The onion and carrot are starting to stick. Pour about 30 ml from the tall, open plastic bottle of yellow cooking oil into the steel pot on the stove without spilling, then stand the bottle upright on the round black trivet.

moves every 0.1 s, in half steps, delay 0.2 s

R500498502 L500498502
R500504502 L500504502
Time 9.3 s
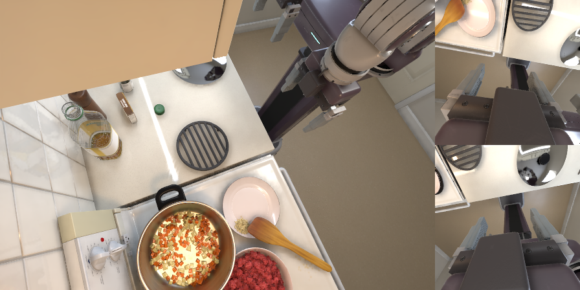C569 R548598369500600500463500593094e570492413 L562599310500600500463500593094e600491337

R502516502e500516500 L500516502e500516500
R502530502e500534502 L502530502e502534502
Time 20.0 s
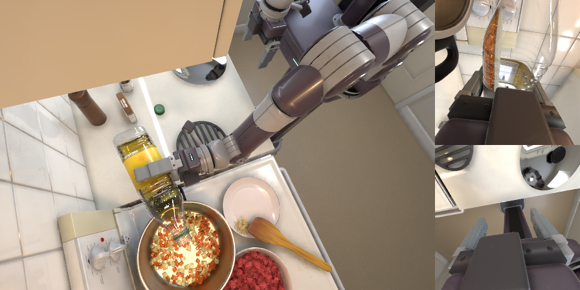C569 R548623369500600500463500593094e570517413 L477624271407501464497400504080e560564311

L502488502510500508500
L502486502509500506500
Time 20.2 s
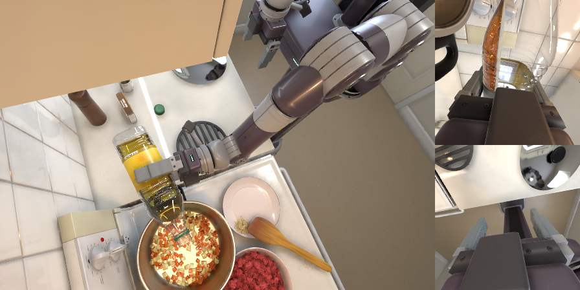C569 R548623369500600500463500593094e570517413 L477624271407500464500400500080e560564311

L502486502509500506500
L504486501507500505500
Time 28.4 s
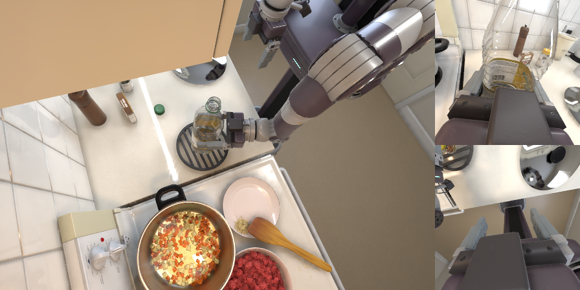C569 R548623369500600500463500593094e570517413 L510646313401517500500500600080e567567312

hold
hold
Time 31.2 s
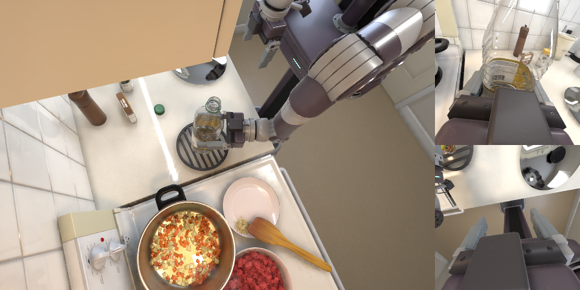C569 R548623369500600500463500593094e570517413 L510646313401517500500500600080e567567312

hold
hold
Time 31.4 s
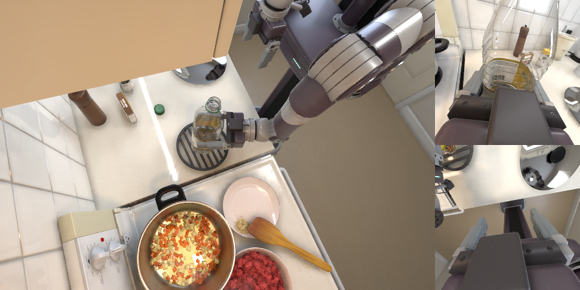C569 R548623369500600500463500593094e570517413 L510646313401517500500500600080e567567312

hold
hold
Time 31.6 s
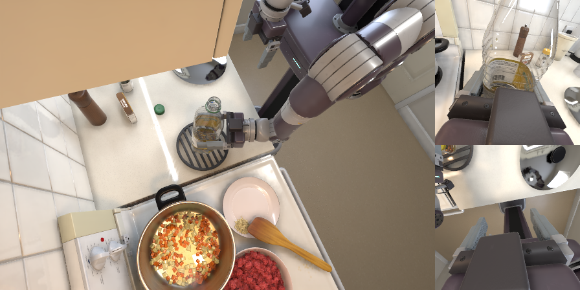C569 R548623369500600500463500593094e570517413 L510646313401517500500500600080e567567312

hold
hold
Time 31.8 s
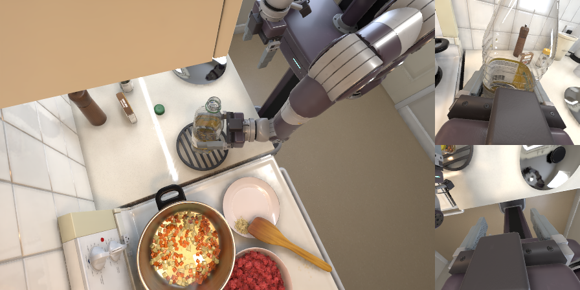C569 R548623369500600500463500593094e570517413 L510646313401517500500500600080e567567312

L503502504
L503502504500500500514
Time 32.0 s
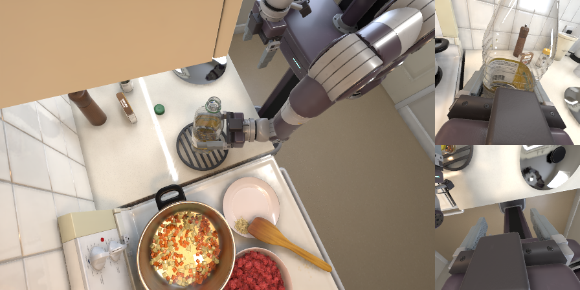C569 R548623369500600500463500593094e570517413 L510646313401517500500500600080e567567312

L500504502
hold
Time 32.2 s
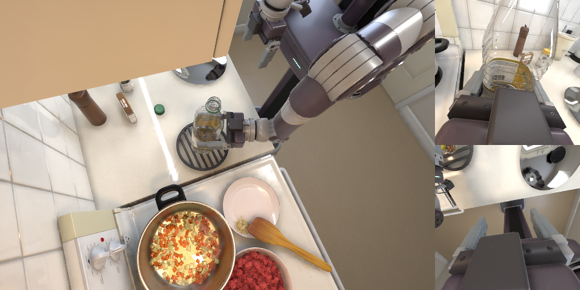C569 R548623369500600500463500593094e570517413 L510646313401517500500500600080e567567312

hold
L505496503
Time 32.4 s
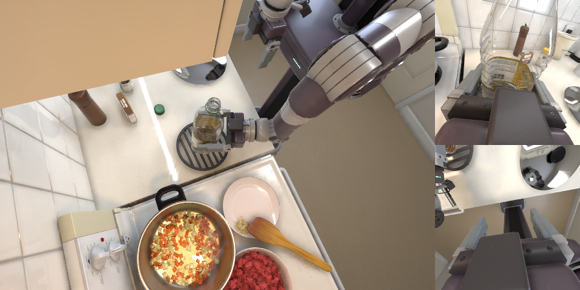C569 R548623369500600500463500593094e570517413 L510646313402517500500499600094e567568312

L521492502500500498500
L539488503499500496500
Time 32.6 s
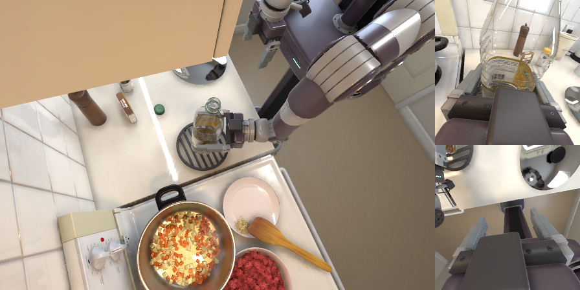C569 R548623369500600500463500593094e570517413 L509647313402517500500500600094e567568312

L560482504499500492500
L575474501500500488500
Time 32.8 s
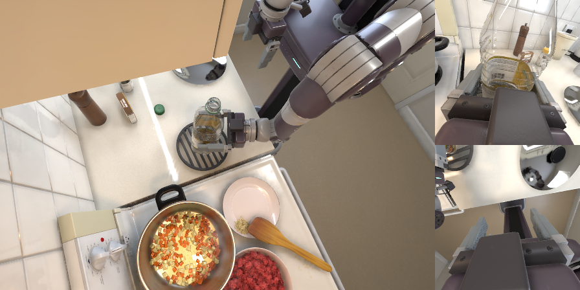C569 R548623369500600500463500593094e570517413 L511646313402518500500500600094e568567312

L580468502501500484500
L578464503500500480500
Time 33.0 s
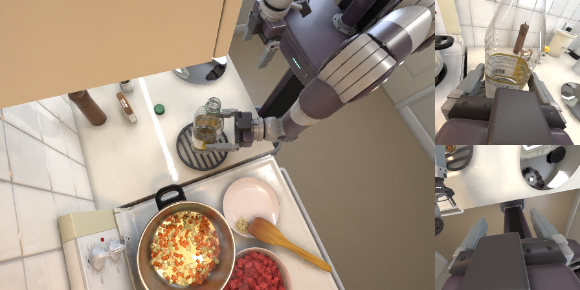C569 R548623369500600500463500593094e570517413 L517644313402521500500500600094e572564310

L570464504500502478500
L560468504500502478500
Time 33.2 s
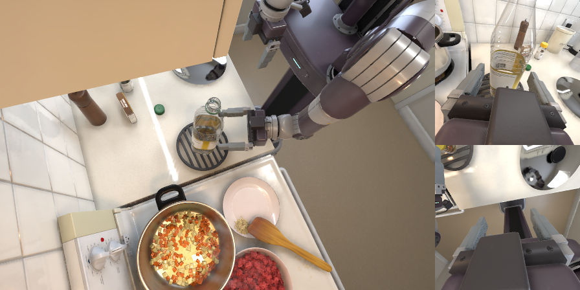C569 R548623369500600500463500593094e570517413 L526641313404527500500500600094e579557308

L543476503501500482500
L527484503500500488500
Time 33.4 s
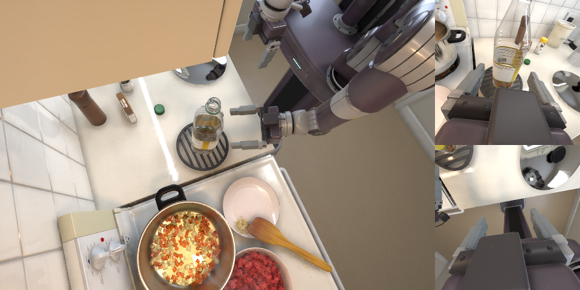C569 R548623369500600500463500593094e570517413 L534637313406535500500500600094e586549309

L513492502
L504496501
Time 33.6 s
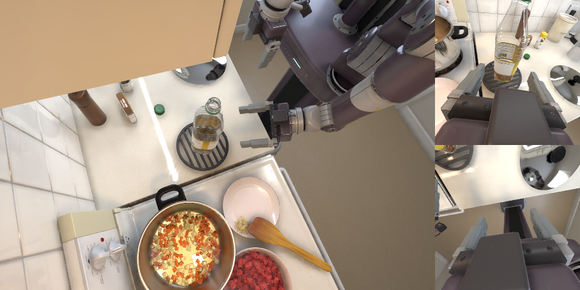C569 R548623369500600500463500593094e570517413 L540634313409542500500500600094e591542311

hold
hold
